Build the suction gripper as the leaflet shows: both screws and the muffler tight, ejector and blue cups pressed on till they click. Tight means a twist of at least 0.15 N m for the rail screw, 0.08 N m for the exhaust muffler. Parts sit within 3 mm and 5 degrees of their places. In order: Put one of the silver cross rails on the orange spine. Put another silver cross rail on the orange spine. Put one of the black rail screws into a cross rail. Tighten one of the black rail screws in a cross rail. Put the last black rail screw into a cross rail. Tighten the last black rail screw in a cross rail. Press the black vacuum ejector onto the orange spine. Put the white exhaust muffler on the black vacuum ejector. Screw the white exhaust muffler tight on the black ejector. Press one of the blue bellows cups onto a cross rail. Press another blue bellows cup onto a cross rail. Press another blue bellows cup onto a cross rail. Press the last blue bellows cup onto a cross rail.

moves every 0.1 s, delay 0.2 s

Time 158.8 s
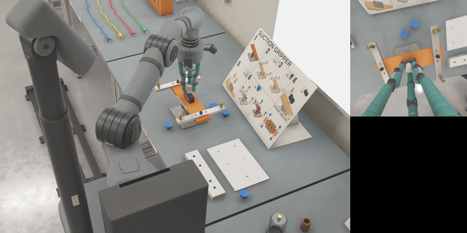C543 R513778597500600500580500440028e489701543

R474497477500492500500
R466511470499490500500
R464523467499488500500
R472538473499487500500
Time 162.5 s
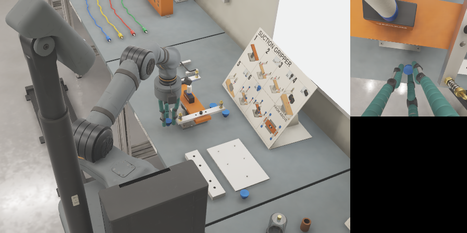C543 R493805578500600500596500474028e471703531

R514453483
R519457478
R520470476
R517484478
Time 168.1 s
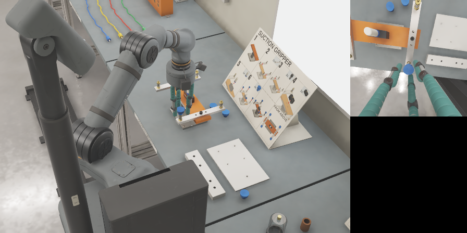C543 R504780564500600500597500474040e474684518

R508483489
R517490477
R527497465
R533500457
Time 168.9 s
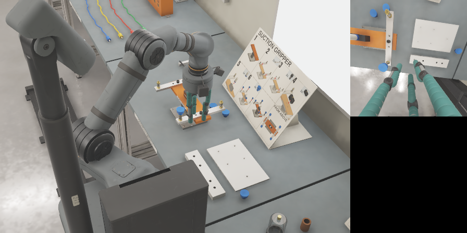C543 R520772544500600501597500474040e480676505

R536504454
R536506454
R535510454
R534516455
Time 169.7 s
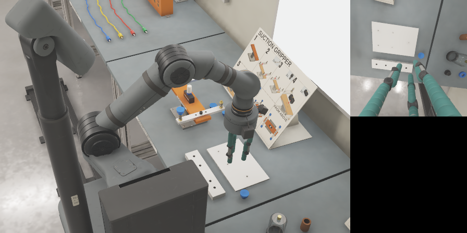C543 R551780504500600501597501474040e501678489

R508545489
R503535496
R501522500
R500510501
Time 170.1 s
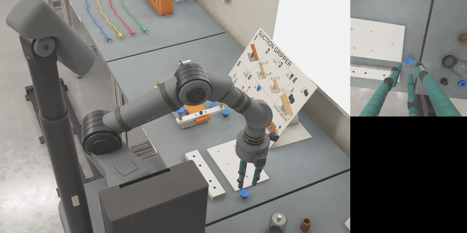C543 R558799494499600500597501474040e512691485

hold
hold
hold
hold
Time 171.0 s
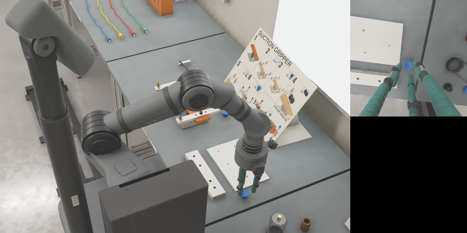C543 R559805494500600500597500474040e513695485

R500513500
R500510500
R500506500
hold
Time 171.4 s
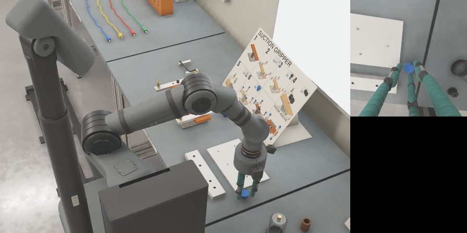C543 R559811494500600500597500474040e515699486

hold
R500499500500500500487
hold
hold
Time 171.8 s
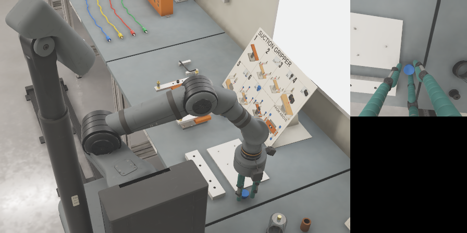C543 R559813494500600500597500474040e515700486

hold
hold
hold
hold
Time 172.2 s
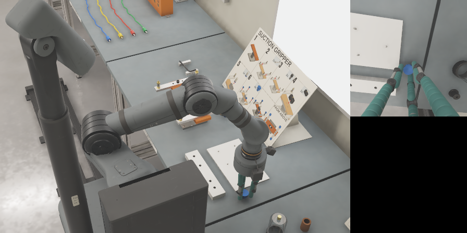C543 R559813494500600500596500474029e515699486

hold
R500492500
R500482501
R498471509
R497462520
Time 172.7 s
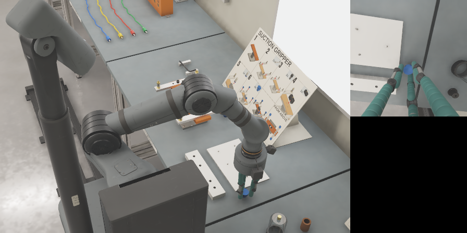C543 R559810494500600500597500474028e515699486

R494463533
R492468543
R492475549
R492479551
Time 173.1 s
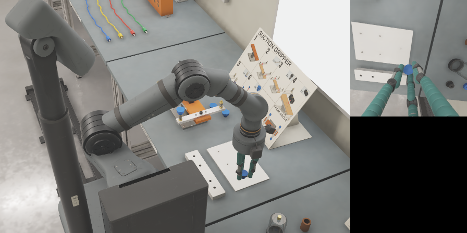C543 R557795505500600500597500474028e510689490

R491482553
R491485553
R491487553e496507527
R491488554
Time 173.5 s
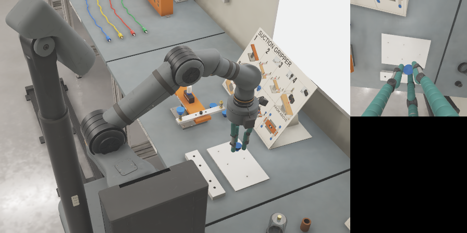C543 R553785527500600500596500474028e505686502

R491488555
R491489554
R491489554
R492490554
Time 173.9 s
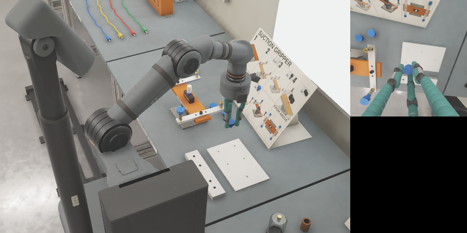C543 R548780551500600499596500474028e504689515

R492493551
R492496546
R495502533
R497506519
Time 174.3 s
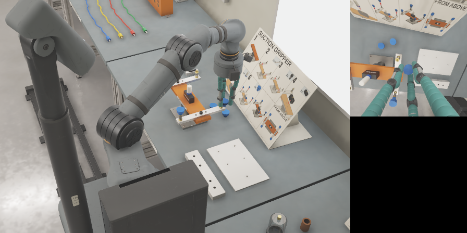C543 R544776574500600499596500474028e506694529

R499505508
hold
hold
hold
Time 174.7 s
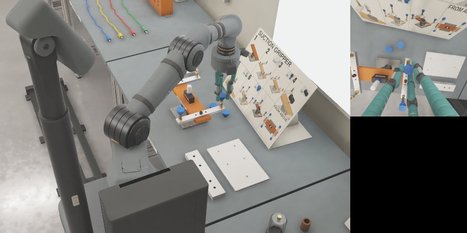C543 R543778582500600499596500474029e508699535

R500500501
R500500502
hold
hold
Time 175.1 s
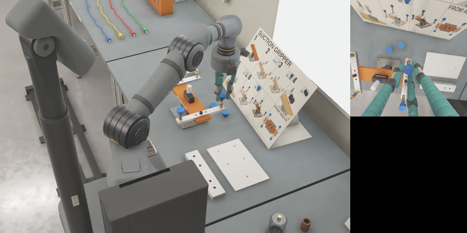C543 R543778582500600500596500474029e507699535

R501501500
R501502500
R500503500
R500503500
R500502500
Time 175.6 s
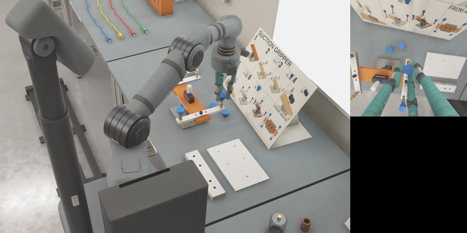C543 R543778582500600500596500474029e508699535

hold
hold
R500500501500499500490
R500500501500499500490
R500500500500500500490
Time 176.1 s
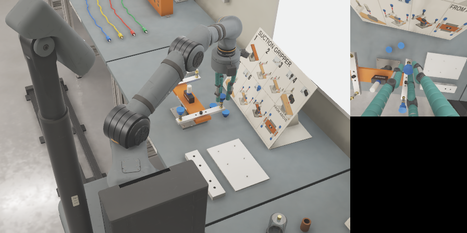C543 R543779582500600500596500474029e508700535

hold
hold
hold
R500502501
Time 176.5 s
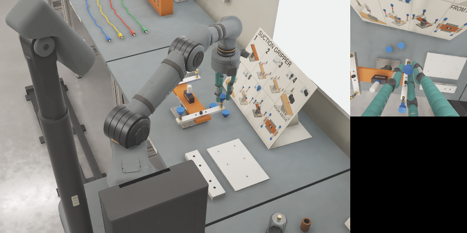C543 R543779582500600500597500474029e508700535

R500504501
R500507500
R500508500
R500510501
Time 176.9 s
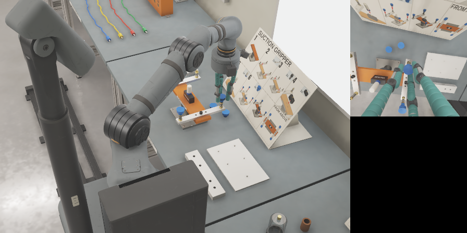C543 R543780582500600500597500474029e508700536

R500513501
R500514501
hold
hold
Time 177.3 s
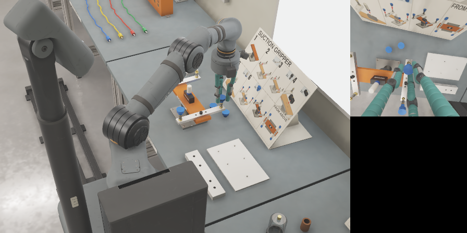C543 R543780582500600501597500474029e508701536

hold
R500509501
R500505501
R500501501
R500498501
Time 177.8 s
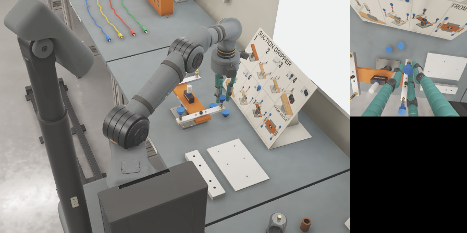C543 R543780582500600501597500474029e508701536

R500497501
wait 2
R500498501
R500499501500500499511
hold
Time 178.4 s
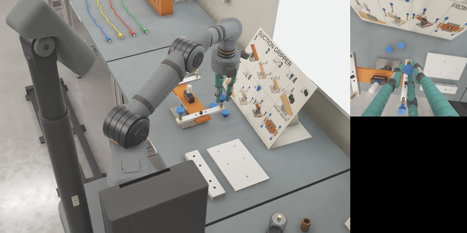C543 R543780582500600500597500474029e508700535

hold
hold
hold
hold
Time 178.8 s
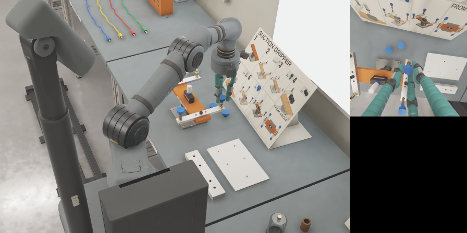C543 R543780582500600500597500474029e507700535

hold
hold
hold
R500501500
hold
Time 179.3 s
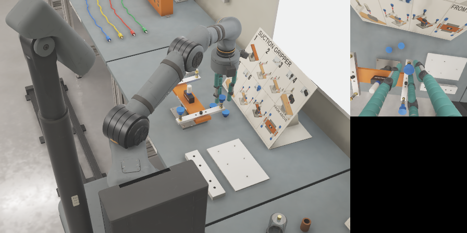C543 R543780582501600500597500474040e507700535

hold
hold
R500493500
R500485500
R500474500
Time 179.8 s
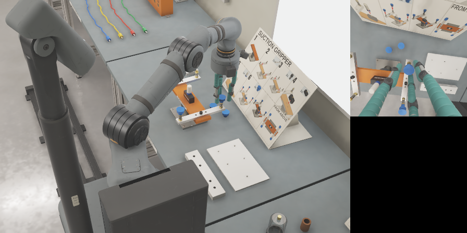C543 R543780582500600500597500474040e507700535

R499467500
R500471500
R500481500
R501491500
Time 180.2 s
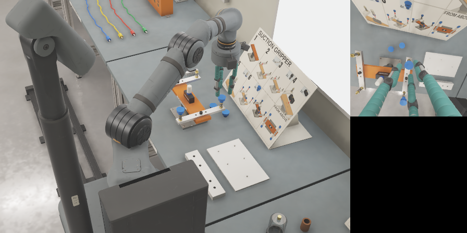C543 R543770582501600500597499474040e508695535

hold
hold
R499500500
hold
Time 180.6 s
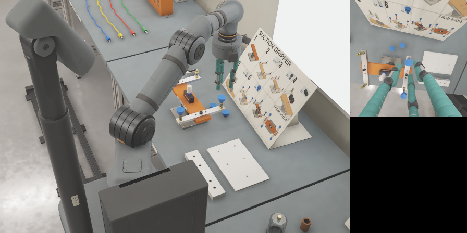C543 R544764582501600500597500474040e508692534

hold
B504500500
B515500500
B529500499
R498502503499500500500 B542499499
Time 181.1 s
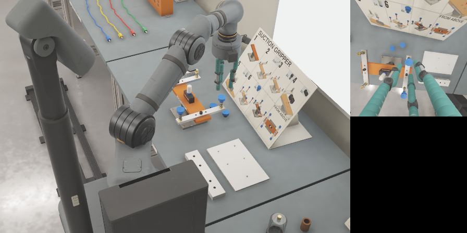C543 R543764582500600500597500474040e508692535

B552499499
B557500499
B556500499
B550500499
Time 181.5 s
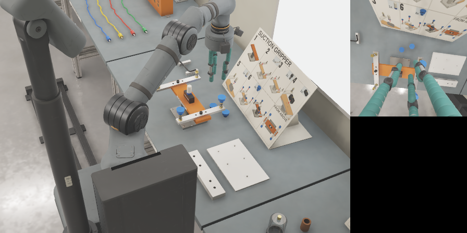C543 R537764598500600500597500474040e502693550

B541500499
B528500500
B514500500
hold
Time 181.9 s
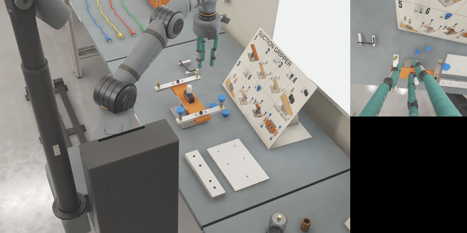C543 R527765619500600500596499474040e493693571

hold
hold
hold
hold
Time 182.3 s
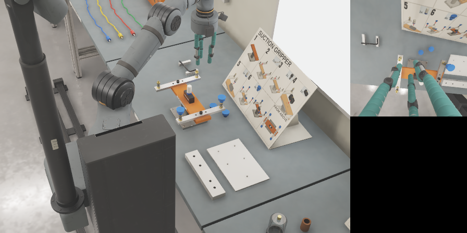C543 R526764621500600500596500473040e491693574

hold
hold
R504505496500502500500
R509511491500506500500
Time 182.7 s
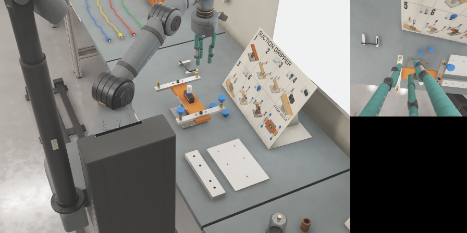C543 R526764621500600500596500473040e491693574

R516520484500510500500
R522528478500514500500
R527534473500517500500
R529537471501519500500
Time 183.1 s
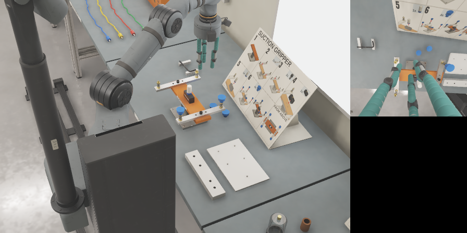C543 R530769617500600500594500465040e493694572

R529539471501520500500
R527541472500519499500
R523540477500518499500
R518538482500516500500
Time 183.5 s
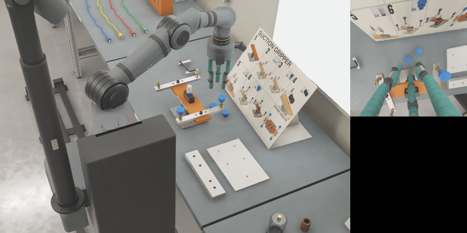C543 R543786605500600500580501440040e499702566

R510529491500509500500
R503520497500503499500
R500509500
hold
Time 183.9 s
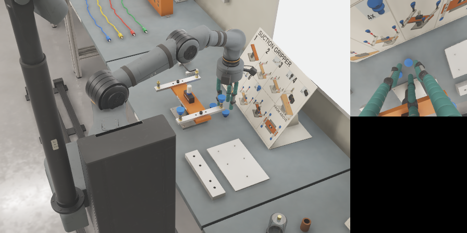C543 R551802597499600500565501424040e505712563

hold
hold
R501505501
R501509501
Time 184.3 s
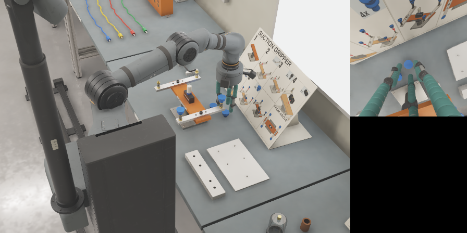C543 R551804597500600500565500424040e505714563

R501513501
R501514501
R500513500
R500510500
